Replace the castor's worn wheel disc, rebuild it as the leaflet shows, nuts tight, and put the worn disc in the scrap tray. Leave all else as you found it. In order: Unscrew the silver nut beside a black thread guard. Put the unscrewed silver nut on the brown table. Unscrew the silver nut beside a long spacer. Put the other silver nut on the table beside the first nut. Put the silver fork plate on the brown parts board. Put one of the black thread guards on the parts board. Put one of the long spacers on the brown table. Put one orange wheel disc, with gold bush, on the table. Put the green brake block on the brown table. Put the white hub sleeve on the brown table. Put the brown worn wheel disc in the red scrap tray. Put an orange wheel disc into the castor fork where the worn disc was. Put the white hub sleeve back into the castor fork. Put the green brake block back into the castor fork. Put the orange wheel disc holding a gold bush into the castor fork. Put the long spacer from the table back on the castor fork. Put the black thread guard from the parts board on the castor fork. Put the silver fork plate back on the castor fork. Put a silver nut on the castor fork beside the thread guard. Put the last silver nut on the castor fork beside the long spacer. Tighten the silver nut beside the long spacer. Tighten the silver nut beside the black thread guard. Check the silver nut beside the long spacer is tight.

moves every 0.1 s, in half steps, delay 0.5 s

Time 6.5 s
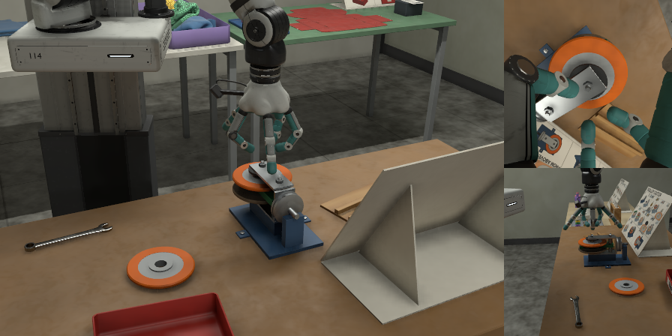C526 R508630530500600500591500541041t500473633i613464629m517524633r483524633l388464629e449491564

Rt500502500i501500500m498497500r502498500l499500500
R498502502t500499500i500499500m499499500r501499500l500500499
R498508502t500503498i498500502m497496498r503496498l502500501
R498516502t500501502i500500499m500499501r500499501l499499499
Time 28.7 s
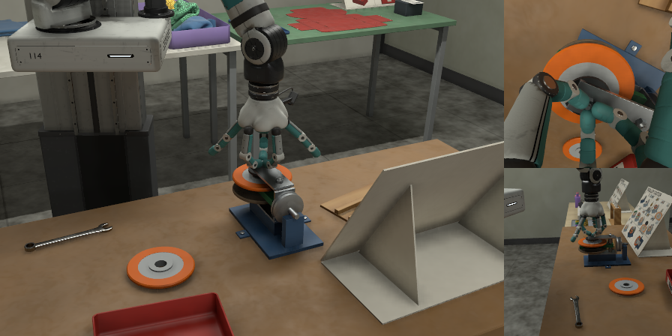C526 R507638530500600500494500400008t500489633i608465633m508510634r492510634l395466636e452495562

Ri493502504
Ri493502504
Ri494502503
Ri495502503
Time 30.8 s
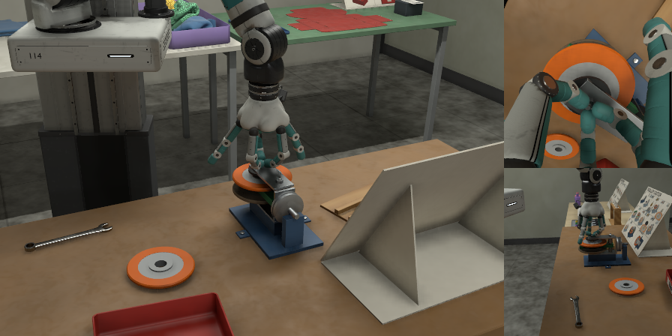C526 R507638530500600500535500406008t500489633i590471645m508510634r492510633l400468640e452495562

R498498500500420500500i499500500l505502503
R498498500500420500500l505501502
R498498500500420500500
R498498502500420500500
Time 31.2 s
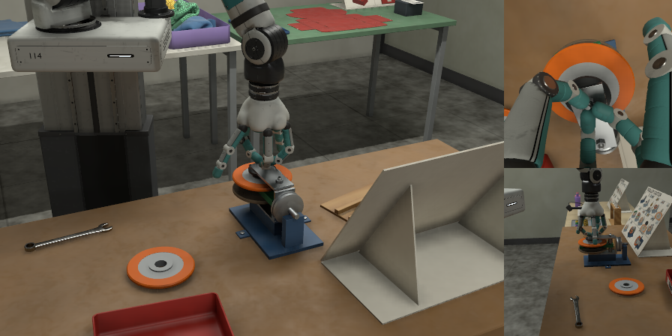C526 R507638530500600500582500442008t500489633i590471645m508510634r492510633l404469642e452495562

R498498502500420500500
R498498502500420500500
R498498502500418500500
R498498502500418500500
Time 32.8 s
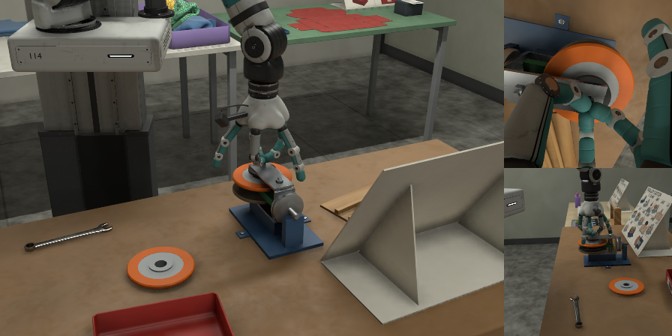C526 R507637530500600500526500596002t500492632i589471645m506507632r493507632l411471645e452494562

R498498502500430500500
R496498501500430500500t500505496m497496496
R496498501500458500500m496496496r505497496
hold
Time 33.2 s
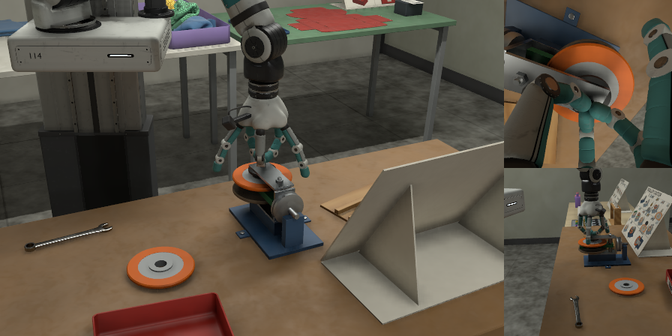C526 R507637529500600500505500600002t500491632i589471645m506507632r493507632l411471645e452494562

Rr506496496
hold
R498498502500500500500
hold
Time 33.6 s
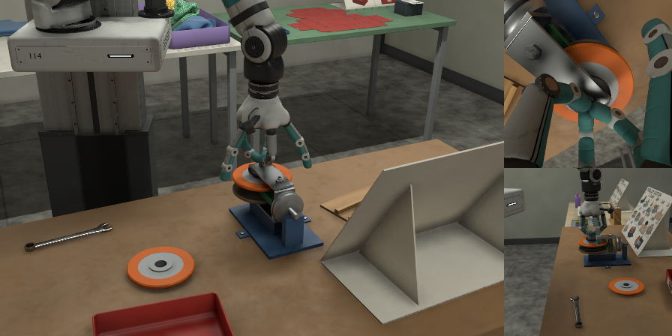C526 R507637529500600500462500592002t500492632i589471645m506507632r492507632l411471645e452494562

R498496502
hold
hold
R498494502
hold
R498498502
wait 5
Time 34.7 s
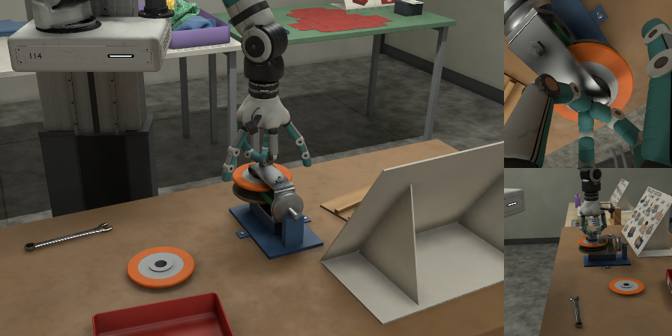C526 R507637529500600500461500592002t500491632i589471645m506507632r492507633l411471645e451494562

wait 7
R498500502
hold
hold
hold
R498498502t500504497m497497497r504497497
Rt500501499m499499499r501499499
Rt500499500m500501500r500501500
Rm501501500
Rt500498500r499501500
Rt500495500i511497494m502504500r498504500l489497494
Rt500493500i513496492m503506500r498506500l485495491
Ri515495490l482494488
Ri512496491l486495490
Ri509497494l491497493
Ri506498495l495499496
Ri504499496
Rl499500499
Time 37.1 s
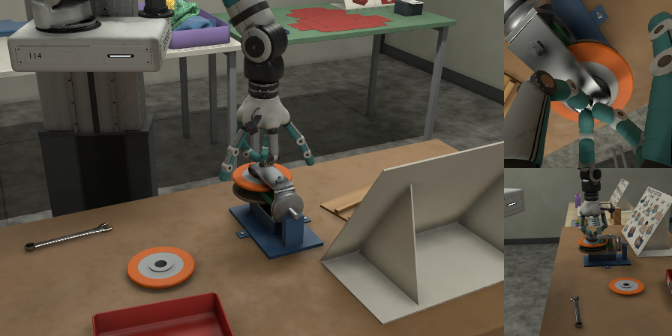C526 R507637529500600500461500592013t500485632i599468639m509512632r491511632l400468639e452494562

Ri502499498
hold
Rl498499498
hold
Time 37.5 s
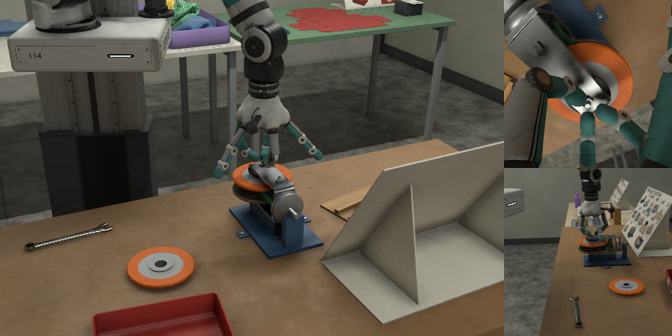C526 R507637529500600500461500592017t500483632i610464631m510514632r490513633l388464630e451494562

hold
R498498502500506500500l499500499
R498498502500528500500
R498498502500550500500
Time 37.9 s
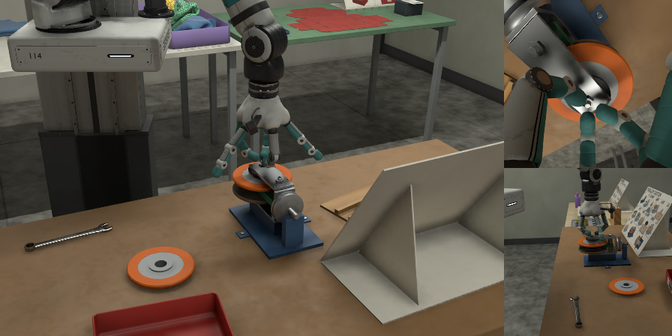C526 R507637529500600500461500592017t500483632i613463629m510514632r490513633l389464631e451494562

R498498502500560500500
R498498502500562500500l498499498
R498498502500562500500
R498498502500562500500
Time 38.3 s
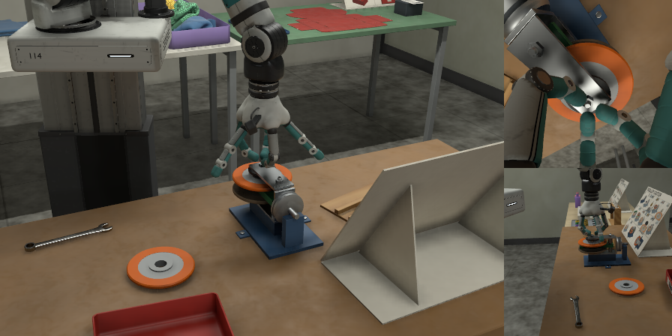C526 R507637529500600500470500595017t500483632i613463629m510514632r490513633l388464630e452494562

R498498502500562500500l500500499
R500498502498562500500
R500498502498562500500l499500499
R498498502500562498500l498499498
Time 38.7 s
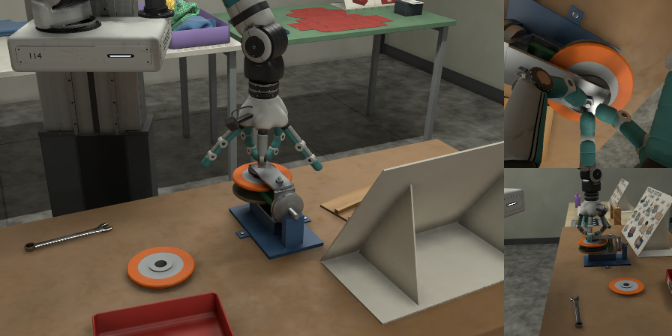C526 R507637529499600500515500599017t500483632i613463629m510514632r490513633l388464630e452495562

R496498501500562498500
R496498501500562500500l497499497
R498498502500562500500
R500498500500562500500
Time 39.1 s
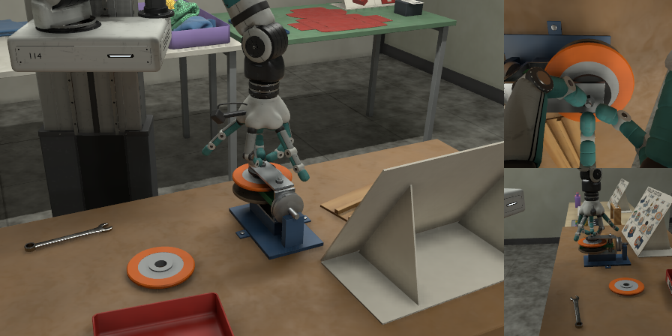C526 R507637530500600500558500582017t500483632i613463629m510514632r490513633l390465632e452495562

R498498502500562500500
R498498502500562500500
R498498502500562498500
R498498502500562498500
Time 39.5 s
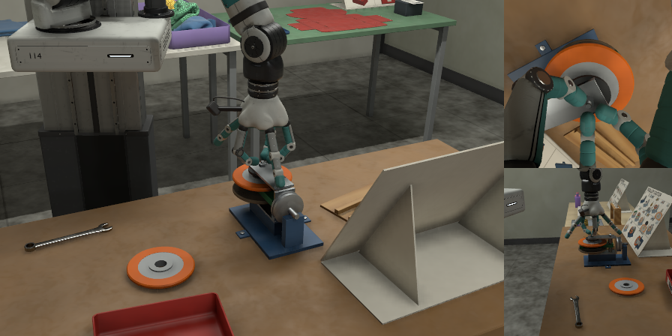C526 R507637530500600500588500547017t500483632i613463629m510514632r490513633l389464631e451494562

R498498502500562500500
R498498502500562500500
R498498502500562500500
R498498502500562500500
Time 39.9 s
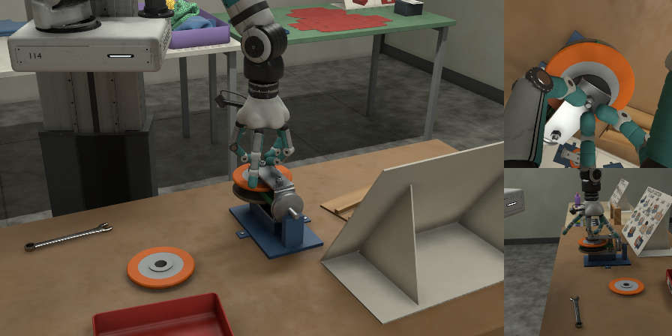C526 R507637530500600500600500502017t500483632i613463629m510514632r490513633l389464631e451494562

R498498502500560500500
R498498502500560500500
R498498502500562500500
R498498502500562500500
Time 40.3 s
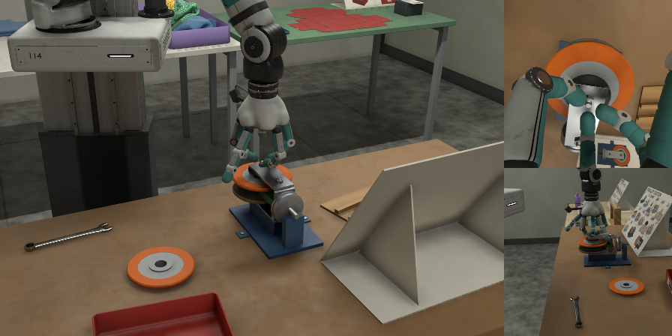C526 R507637530500600500590500457017t500483632i613463629m510514632r490513633l389464631e451494562

R498498502498556498500
R498498502498534498500
R498498502500512500500
hold
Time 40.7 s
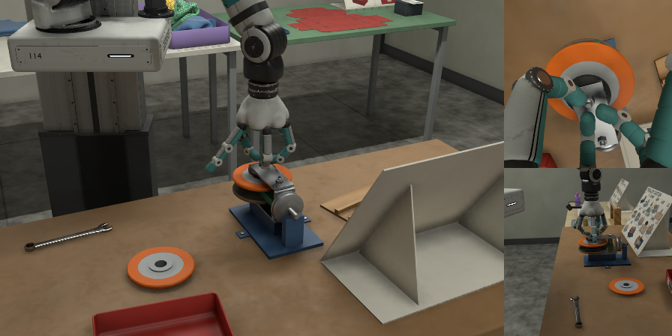C526 R507637530500600500562500421017t500483632i613463629m510514632r490513633l389464631e451494562

hold
hold
hold
hold
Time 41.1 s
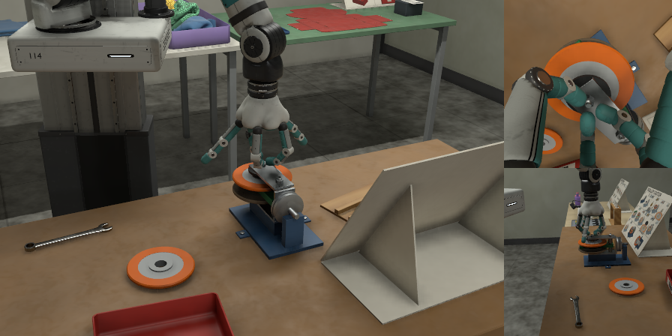C526 R507637530500600499538499408017t500483632i613463629m510514632r490513633l389464631e451494562

Rt500501500m499499500r502498500l498499498
Rt500504500m497496500r503496500
Rr503496500
Rt500504501m497496500r503496500
Rt500504501m497496500r503496500
Rt500505500m497496500r504496500
Rt500505500m496496500r504495501
Rt500505499m495495501r502498499
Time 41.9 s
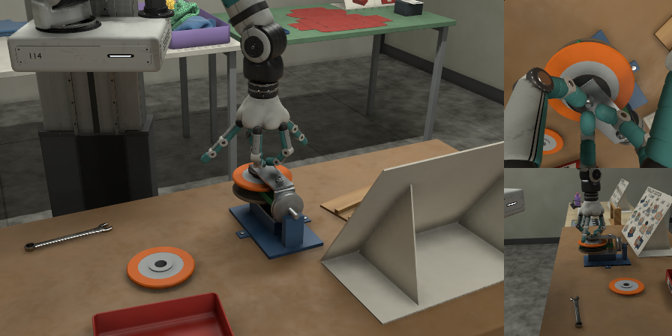C526 R507637530500600499538499408012t500486632i613463629m508512633r492511633l388464630e451494562

Rt500502498i499500501m498498497r503498497
R498500502t500503496i498501502m497497495r504497495l502501502
Ri496501504l504501504
R498498502i495502505l505502505
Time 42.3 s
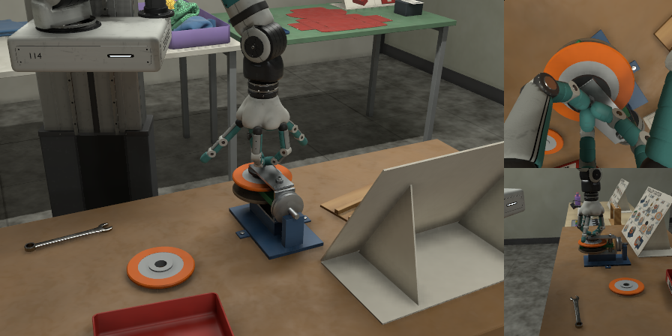C526 R507637530500600499538499408003t500491633i613463629m507508634r494507634l388463630e451494562

Rt500504497i494502505l506502505
Ri494502505l506502505
Ri494502505l505501504
Ri494502504l503501502
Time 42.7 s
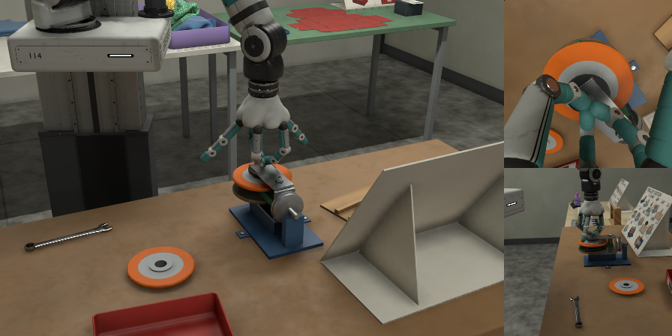C526 R507636530500600499538499408001t500491633i611464630m506507633r494506634l389464631e451494562

Ri494502504
hold
Ri494502503l503501502
hold
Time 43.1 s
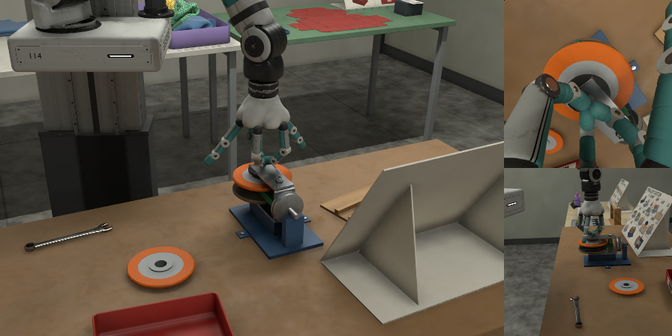C526 R507636530500600499538499408001t500491633i605466636m506507633r494506634l397466638e451494562

Ri495502503l503501502
Ri496501502
hold
hold
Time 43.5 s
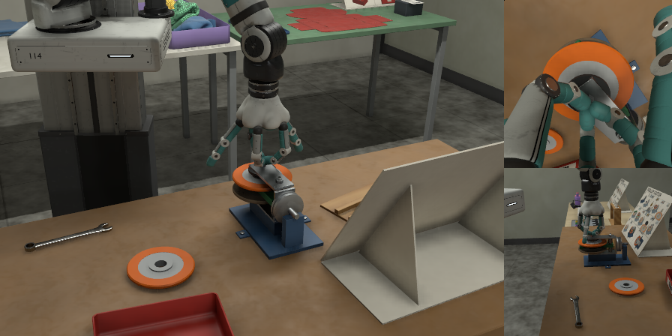C526 R507636530500600499538499408001t500491633i597468641m506507633r494506634l400467640e451494562

hold
hold
hold
hold
hold
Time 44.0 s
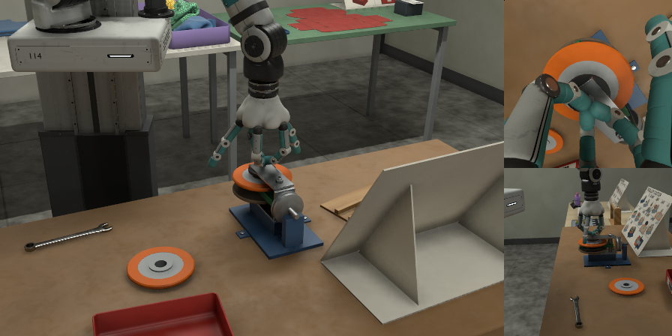C526 R507636530500600499538499408001t500491633i591470644m506507633r494506634l402468641e451494562

Rt500503498m498498498r503498498
R500496500t500501499m499499499r501499499
Rt500499500m500501500r500501500
R502496502m501501500r499501500
Rt500499500m501502500
Rt500498500m501502500r499502500
Rt500496500i506498497m502503500r497504500l496499497
Rt500493499i514496492m504506500r496506499l491497493
Rt500492499i515495490m505507499r495507499l490497492
Rt500495500i512496491m503505500r497506500l490497492
Ri509497493l493498494
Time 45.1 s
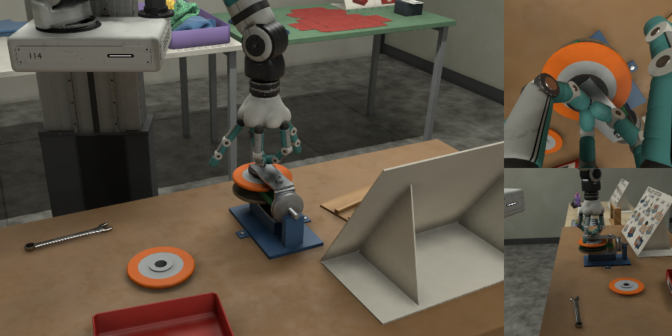C526 R508636530500600499538499408004t500490633i591470644m506508633r494507634l402468641e451494562

R498498502500498500500i506498495l495498496
R498498500500496500500
R498498500500492500500i502500498
R498498502500488500500i501500499
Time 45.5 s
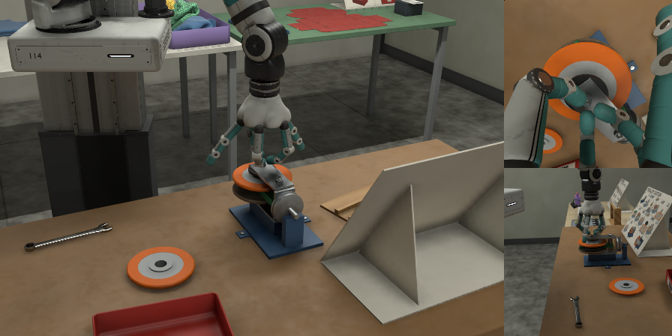C526 R508636530500600499538499408019t500482632i604466636m511514632r489513633l394466635e451494562

R498498502500482500500
R498498502500478500500
R498500502500476500500
R498500502500474500500r500499500
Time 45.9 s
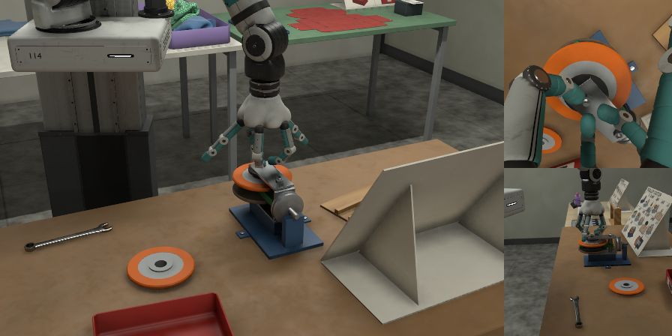C526 R508636529500600500540499409022t500481633i612464630m511515633r488516633l387463629e451494562

R498500502500470500500
R496500501500470500500
R496500501500470500500
R496500499500468500500
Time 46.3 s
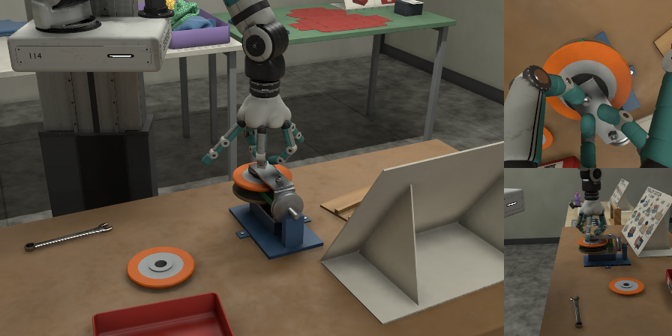C526 R508636529500600500553500415022t500481633i612464629m511515633r488516633l387463629e452494562

R498500500500470500500
R498502502500472500500
R498500502500472500500
R498500502500474500500
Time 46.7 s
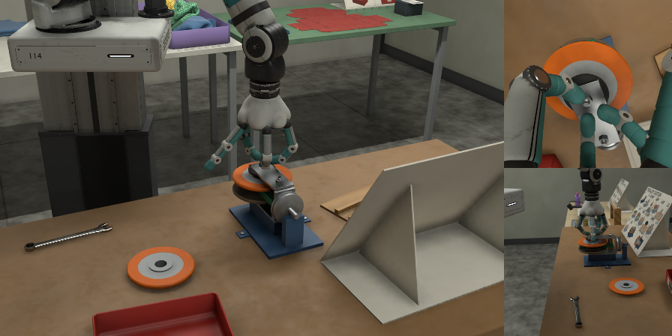C526 R508637529500600500570500429022t500481633i612464629m511515633r488515633l388463629e452495562

R498500502500480500500
R496500501500484500500
R498500502500486500500
hold
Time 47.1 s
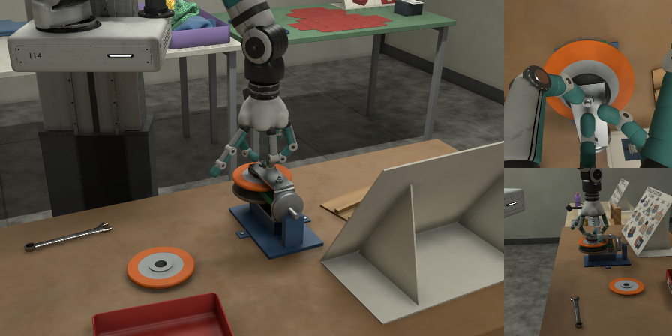C526 R507637529500600500584500446022t500481633i612464629m511515633r488515633l388463629e452495562

R498498500500496498500
R498498500t500501500
hold
R497500504
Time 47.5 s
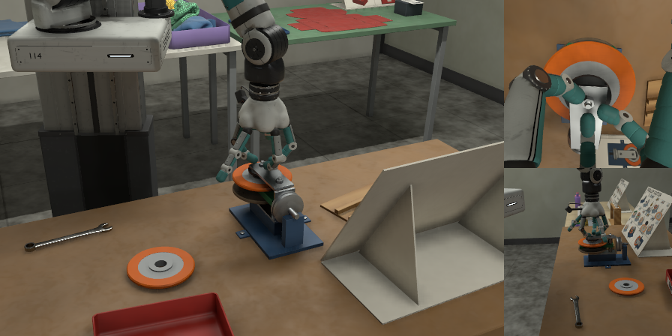C526 R507638529500600500591500459022t500481633i612464629m511515633r488515633l388463629e452495561

hold
hold
hold
R498500502
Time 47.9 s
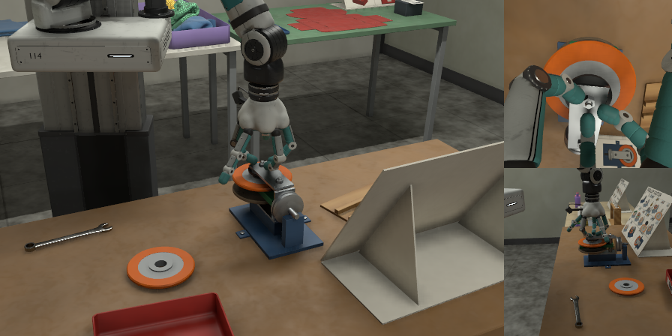C526 R507638529500600500592500462022t500481633i612464629m511515633r488515633l388463629e452495561

hold
R498502502
R498502502
R500502502
R500504502r501500500
